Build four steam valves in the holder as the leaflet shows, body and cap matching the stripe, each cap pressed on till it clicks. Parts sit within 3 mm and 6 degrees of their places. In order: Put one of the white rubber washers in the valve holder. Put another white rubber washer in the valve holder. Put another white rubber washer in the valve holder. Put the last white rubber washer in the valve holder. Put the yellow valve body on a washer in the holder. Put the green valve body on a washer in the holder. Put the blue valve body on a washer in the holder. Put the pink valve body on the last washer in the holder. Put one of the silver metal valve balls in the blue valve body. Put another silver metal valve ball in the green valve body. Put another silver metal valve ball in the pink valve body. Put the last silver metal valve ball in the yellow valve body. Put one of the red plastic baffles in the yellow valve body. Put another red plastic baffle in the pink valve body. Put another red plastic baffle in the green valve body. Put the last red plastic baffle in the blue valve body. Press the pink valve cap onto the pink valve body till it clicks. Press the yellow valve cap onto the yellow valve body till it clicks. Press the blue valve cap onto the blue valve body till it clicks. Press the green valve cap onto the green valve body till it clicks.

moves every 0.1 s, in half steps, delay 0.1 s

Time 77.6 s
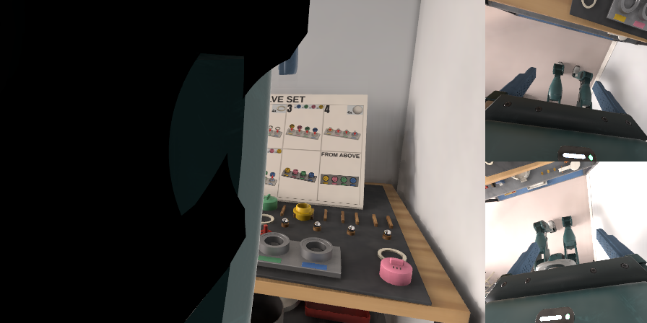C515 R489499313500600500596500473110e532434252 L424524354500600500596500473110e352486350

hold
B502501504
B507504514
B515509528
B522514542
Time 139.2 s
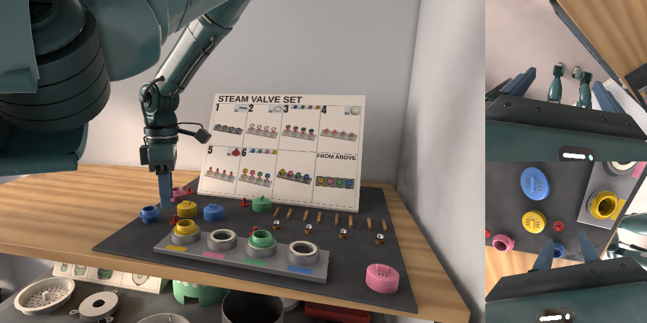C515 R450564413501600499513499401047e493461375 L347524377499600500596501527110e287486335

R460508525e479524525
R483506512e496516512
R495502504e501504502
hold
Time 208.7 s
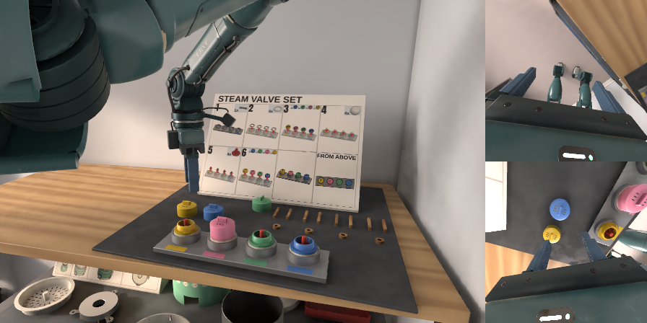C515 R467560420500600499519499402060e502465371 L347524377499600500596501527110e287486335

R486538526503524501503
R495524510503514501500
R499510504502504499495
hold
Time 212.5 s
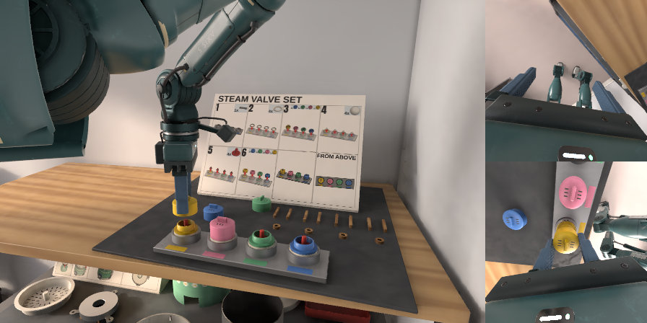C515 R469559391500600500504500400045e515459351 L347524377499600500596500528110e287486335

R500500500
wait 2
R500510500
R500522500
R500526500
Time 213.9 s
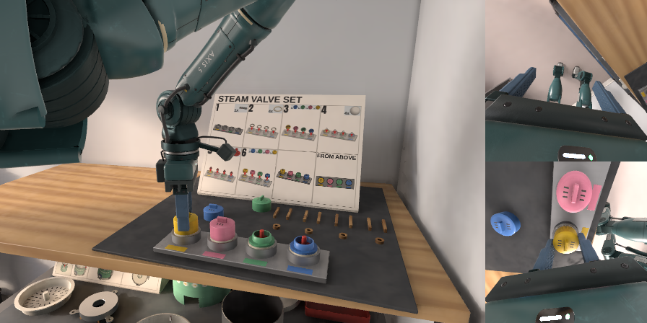C515 R469568391500600500504500400045e514463357 L347524376499600500596500527110e287486335

R500516500
R502508499
R502500499
R500498500
R499498498
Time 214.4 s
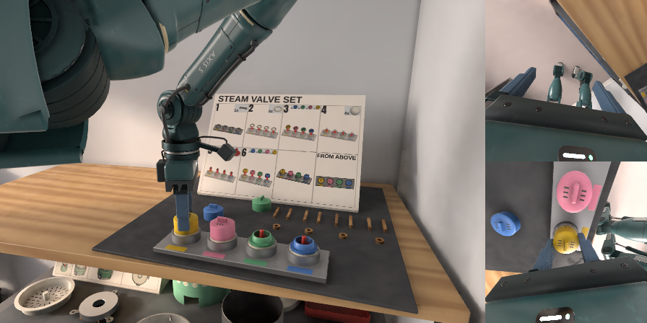C515 R469567391500600500504500400045e514463356 L347524377499600500596500528110e287486335

hold
R500498500
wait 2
R500502500
R500504500500500500515
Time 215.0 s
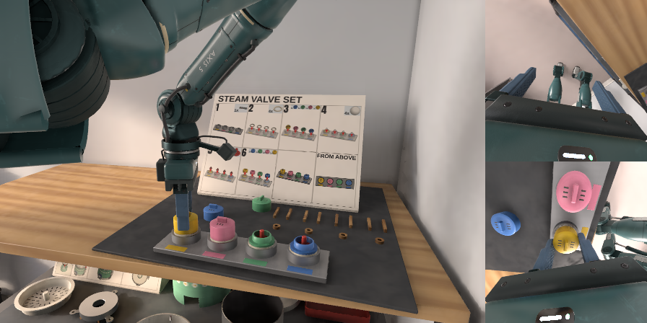C515 R469567390500600500504500400045e514463356 L347524377499600500596500527110e287486335

R500502500500500500510
hold
R500500500
R500498500
R500486500
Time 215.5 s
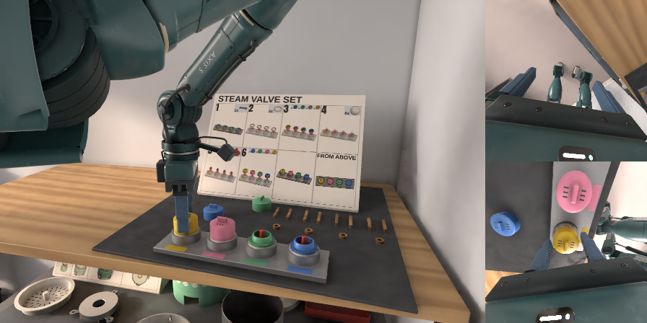C515 R469567390500600500504500400055e514463356 L347524377499600500596500527110e287486335

R501472502
R505462515
R510460528499502498500
R516472545499512498500
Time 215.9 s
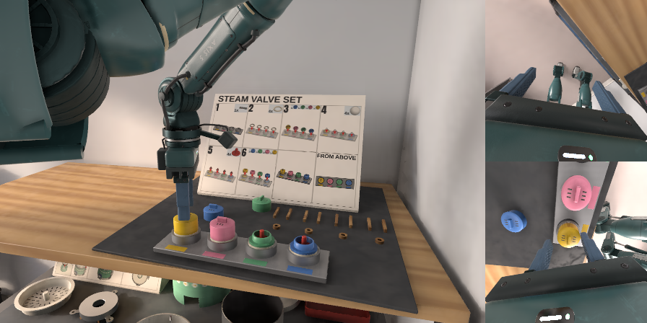C515 R470560394500600500503500400055e515461352 L347524377499600500596500527110e287486335

R520484555500524500500
R521494558500530500500
R522498560500530500505
R522504560500530500500
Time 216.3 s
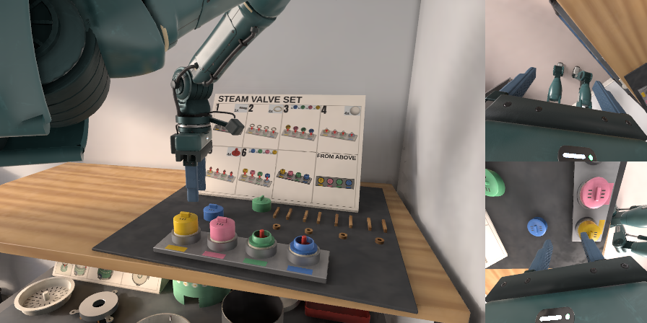C515 R475558406500600500483499401060e513462356 L347524377499600500596500527110e287486335

R522510560502530499500
R520522555502530499500
R517530547500528500500
R512534532500522500500
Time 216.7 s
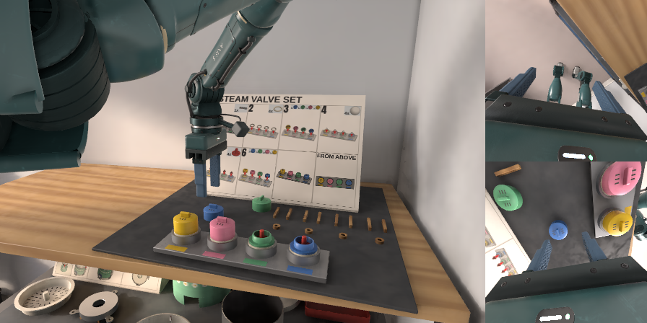C515 R479562418500600499461499408060e509465363 L347524377499600500596501527110e287486335

R505530515502516499503
R501518504502510499500
hold
R500500500500500500495
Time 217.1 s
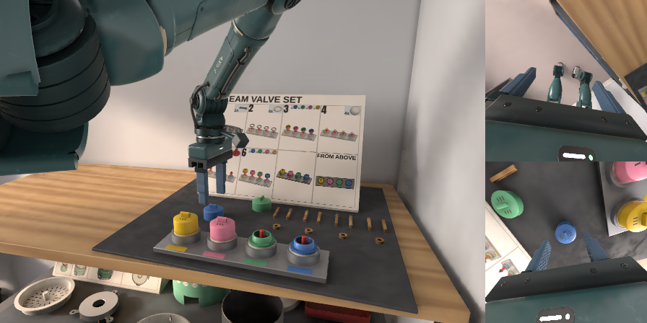C515 R480566419500600500454500411063e508466366 L347524377499600500596500527110e287486335

hold
hold
hold
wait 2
R500514500
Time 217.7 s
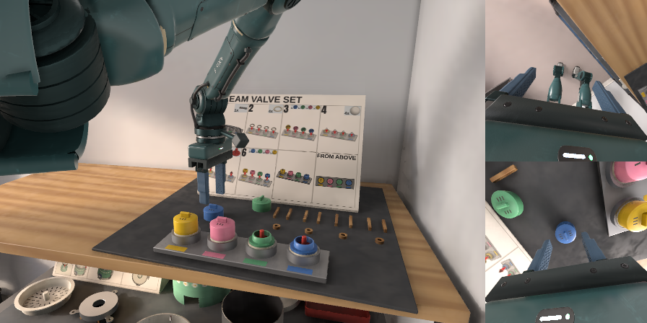C515 R480566419500600500454500411058e508466366 L347524377499600500596500527110e287486335

R500528500500500500503
R501534502
R501532502500500500496
R500526500
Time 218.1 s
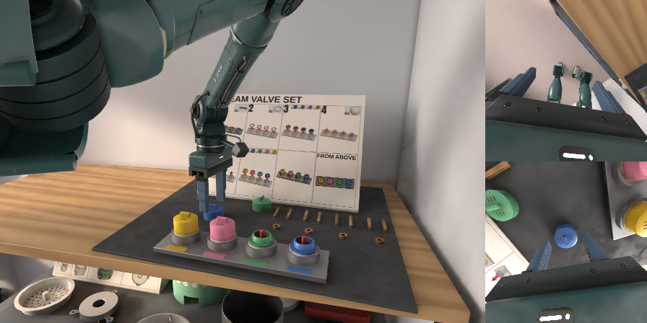C515 R480573420500600499454500411057e506469369 L347524377499600500596500527110e287486335

R500520500
R500512500
hold
R500502500
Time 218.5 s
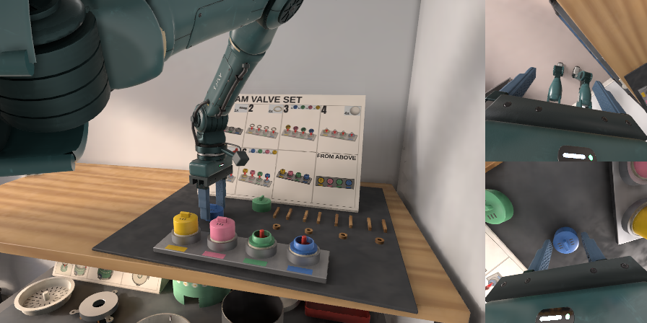C515 R480576420500600500454500411057e506470370 L347524377499600500596500527110e287486335

R500502500500500500476
R500500500
hold
hold
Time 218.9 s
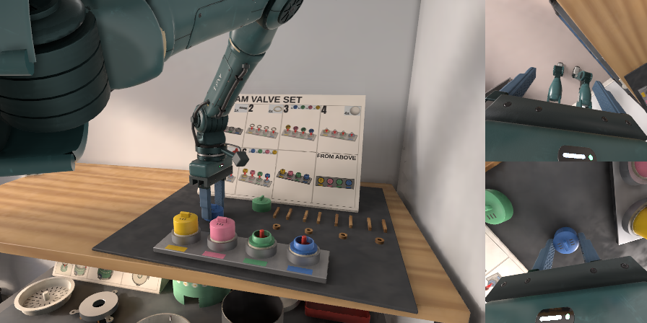C515 R480576420500600500454500411045e506470370 L347524377499600500596500527110e287486335

R500498500
R500484500
R505466496
R517448481
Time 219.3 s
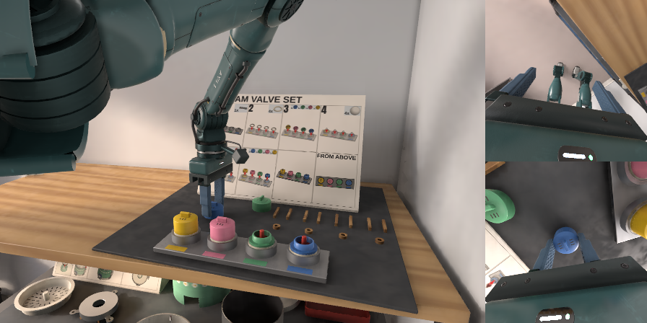C515 R481572419500600500454500411045e507469368 L347524377499600500596500527110e287486335

R532436465
R548444449e551478422
R560462436e550484414
R563478428e542484415
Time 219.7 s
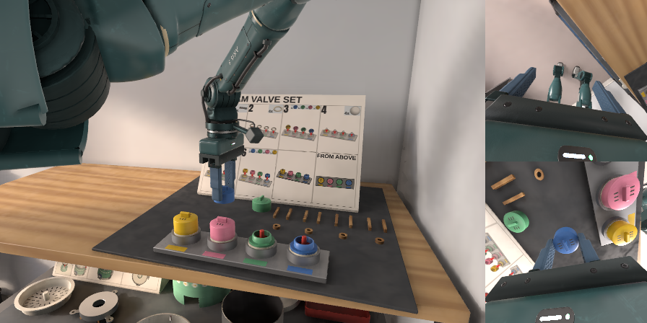C515 R490561409500600500454500411045e517464352 L347524377500600500596500527110e287486335

R567488425e527474420
R568496424499502498500e510462428
R568500422e499458432
R568500424e495462438
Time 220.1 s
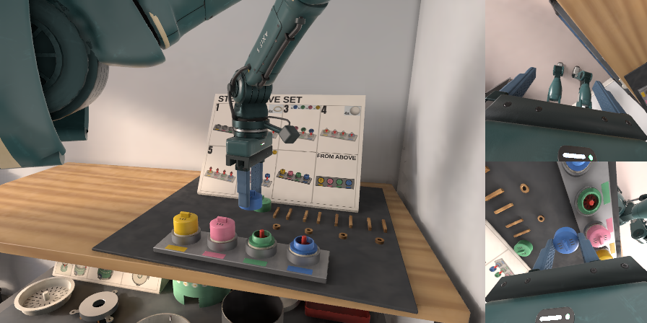C515 R504559392500600500454500411045e520457336 L347524377500600500596500528110e287486335

R569498426e495466438
R567498427e494472443
R560500432e494478447
R548500449e495488462
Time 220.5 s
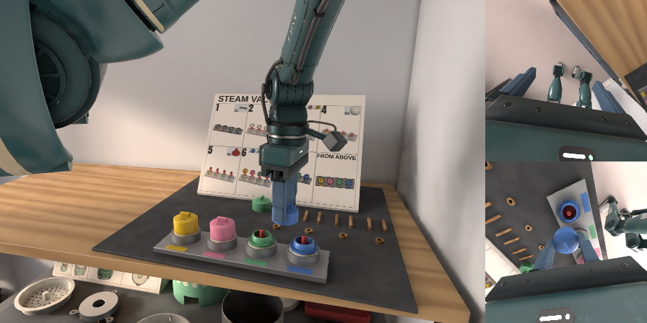C515 R518559377500600500454500411045e519451323 L347524377499600500596500527110e287486335

R532500465e497492474
R515500484500502500500e498496488
hold
R500500500500500500500
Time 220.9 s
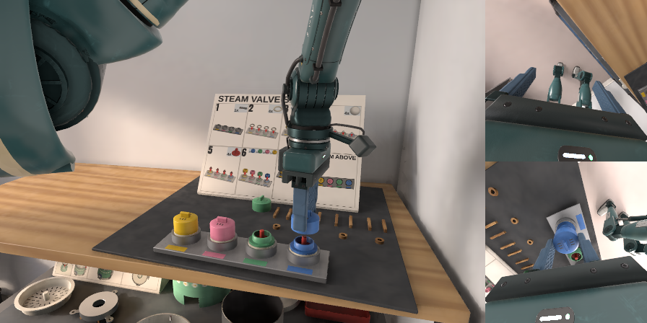C515 R523559372500600500453500412045e519450319 L347524377499600500596500528110e287486335

hold
hold
R500512500
R500522500
R500526500
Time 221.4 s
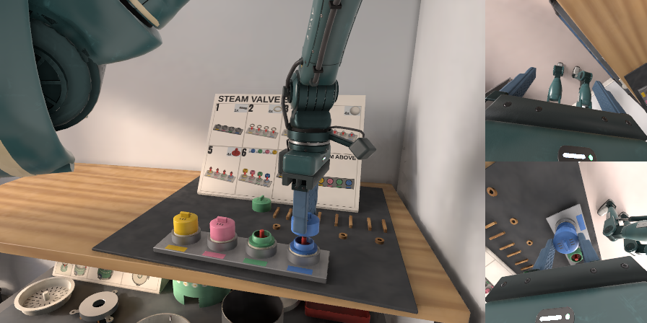C515 R522562372500600500454500411045e519451320 L347524377499600500596500527110e287486335

R500524500
R500522500
R500520500
R501518502
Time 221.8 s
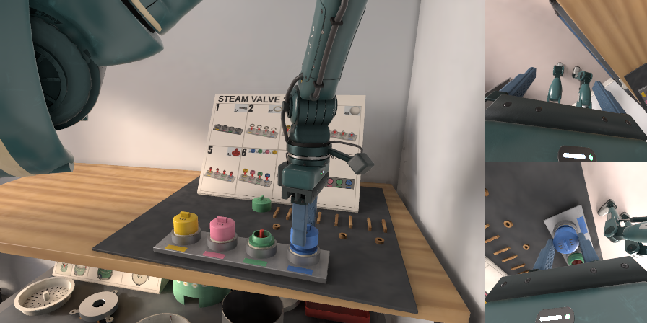C515 R522567372500600500454500411045e521454323 L347524377499600500596500527110e287486335

R500516500
R500514500
R500518500
hold
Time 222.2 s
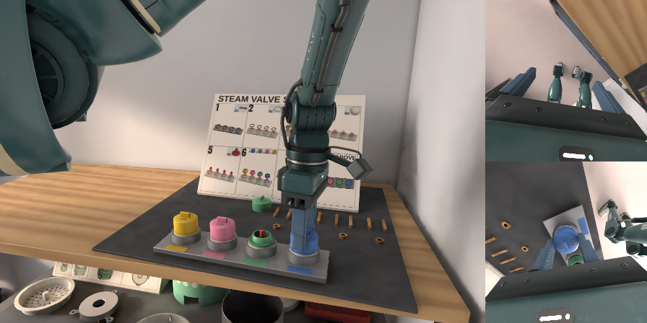C515 R522568372500600500454500411045e521455325 L346524376500600500596500527110e287486335

R500516500
R500508500
R500500500
R500498500
hold
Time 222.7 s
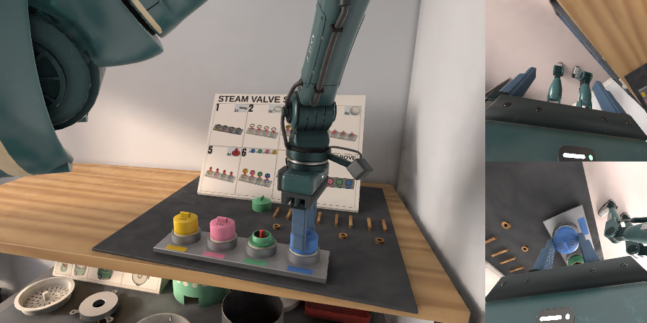C515 R523568372500600500454500411045e521454324 L347525377499600500596501528110e287486335

hold
hold
R500500500
R500502500500500500514
R500502500500500500510
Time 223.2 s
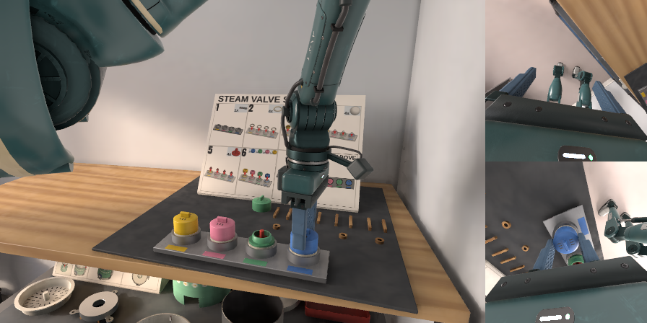C515 R522568372500600500454500411051e521454324 L347524377499600500596500527110e287486335

hold
hold
R500498500
R500484500
R499468504
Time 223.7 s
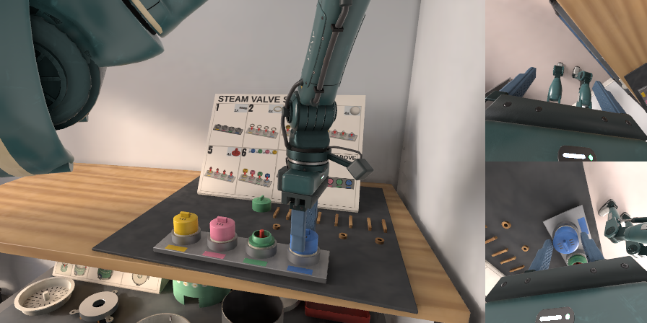C515 R523565372500600500453500411055e521454323 L347524377499600500596501527110e287486335

R494454525
R487450552500502500500
R482464574500512500500
R479484590498522501500
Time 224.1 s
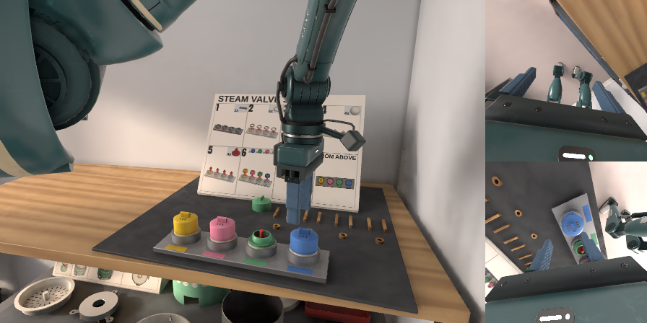C515 R520557382500600500450500413055e520453325 L347524377499600500596500527110e287486335

R478494597498528501500
R476498598500528500504
R475500596502528499500
R475502596502528499500e497544569
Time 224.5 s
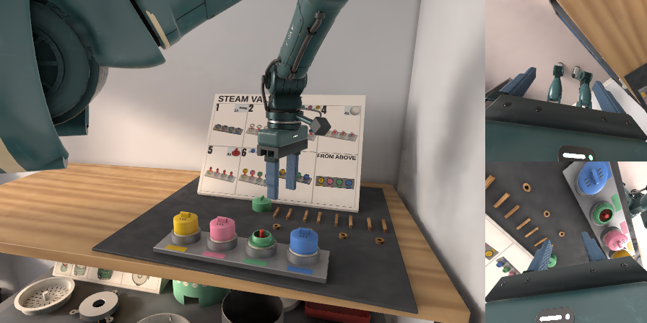C515 R515556403500600499433499426059e522462339 L347524377499600500596501527110e287486335

R476506594502526499500e486536573
R477510591502526499500e477532576
R480522586502528499500e465524579
R482536579502528499500e454520580
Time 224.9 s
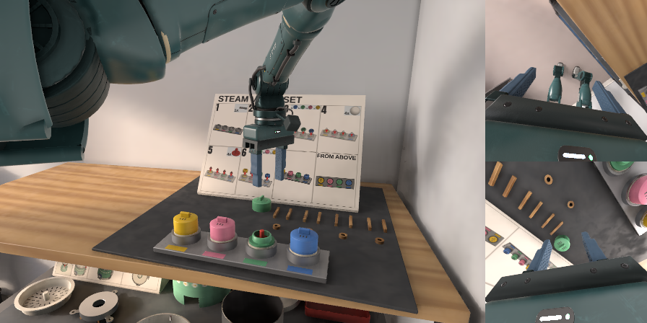C515 R511559423500600499418500442059e517469356 L347524377499600500596501527110e287486335

R484542557502522499500
R489538529503516501500
R497522510503508501500
R499508503
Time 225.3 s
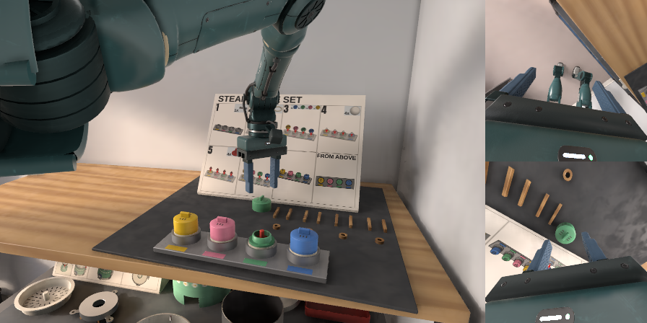C515 R509566430500600499411499454059e512473366 L347524377499600500596501527110e287486335

hold
hold
hold
R501512502500500500503
R501526504
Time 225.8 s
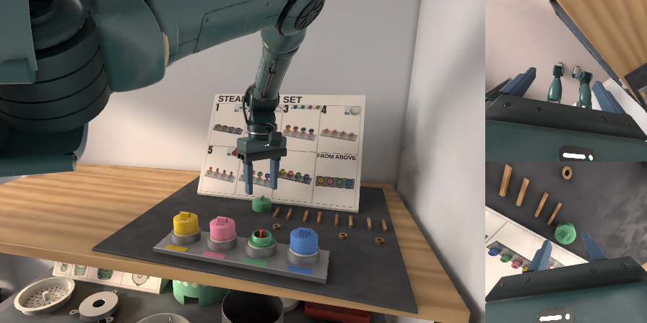C515 R509567430500600500412500453059e511474366 L347524377499600500596500527110e287486335

R499534503500500500495
R498534501
R501528502
R500520500
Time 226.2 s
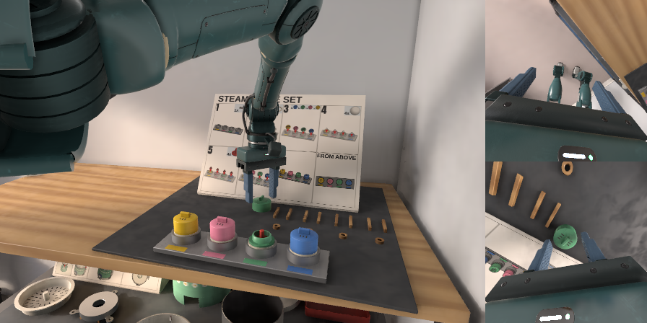C515 R509574431500600500411500453057e510477369 L347524377499600500596500528110e287486335

R498512501
R500506500
hold
R500500500
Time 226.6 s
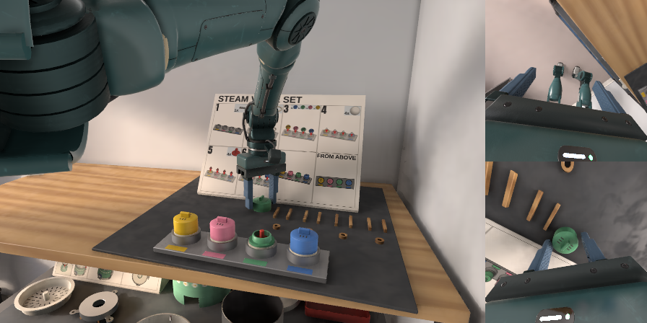C515 R509576431500600500412500453057e510478370 L347524377499600500596500527110e287486335

R500500500500500500477
hold
hold
hold
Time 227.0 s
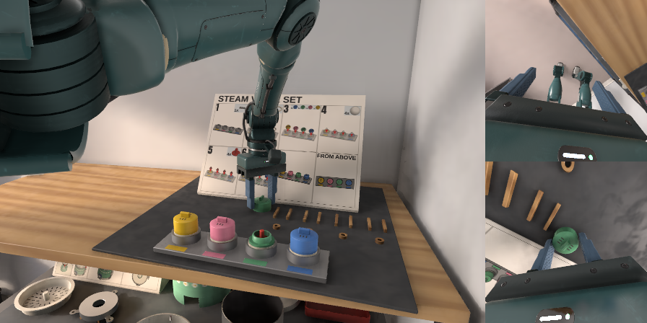C515 R509576431500600500412500453045e510478370 L347524377499600500596500527110e287486335

R500498500
R500486500
R499472498500498500500
R499466492500484500500
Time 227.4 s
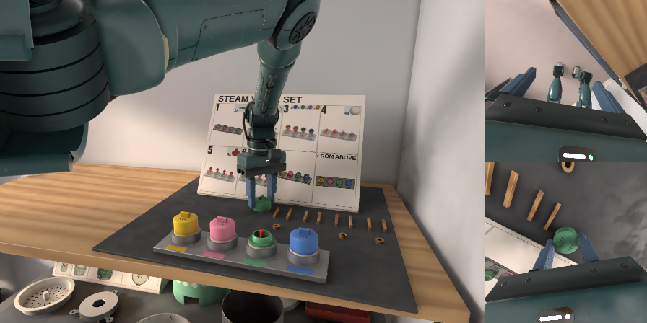C515 R509574431500600500412500453045e510476368 L347524377499600500596500527110e287486335

R500464487500472500500
R500464481500466500500
R498466475500464500500
R497474469500464500500
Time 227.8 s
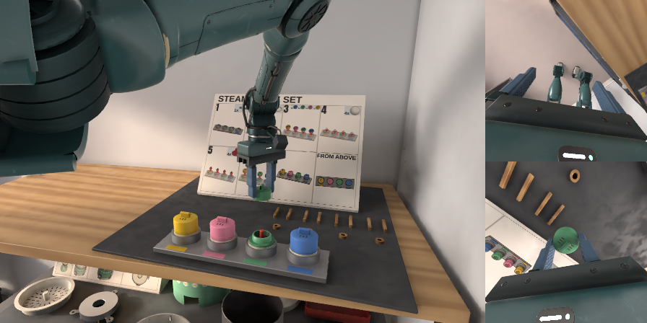C515 R508566428500600500423500436045e515473362 L347524377499600500596500527110e287486335

R500478464497464499500
R499482462497466499500
R497486461500466500500
R498488458500464500500
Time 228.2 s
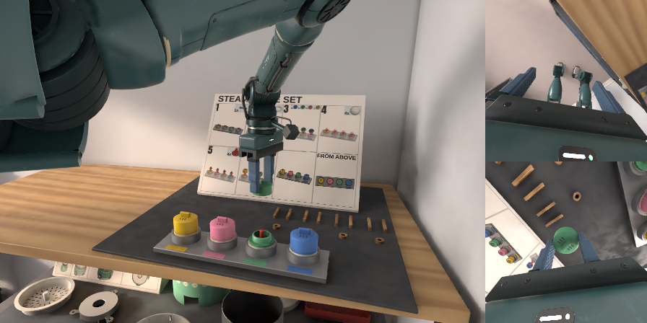C515 R508561420500600500443500418045e520472353 L347524377499600500596500527110e287486335

R498490458498464501500
R498494458498466501500
R498496458500466500500
R498496458500466500500
